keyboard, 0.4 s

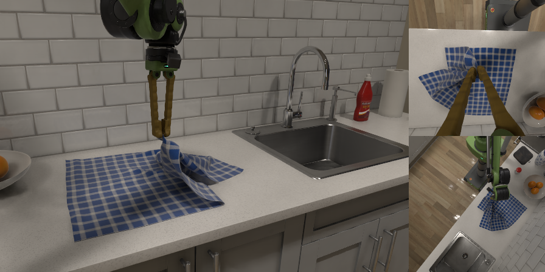R -96 238 720, -2 100 -8, -78 -7 -62, 2. Camera 1352, 0 33 94, 100 -1 0

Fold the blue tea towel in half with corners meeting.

> a75 f39 s37 k2 q20 j2 z3
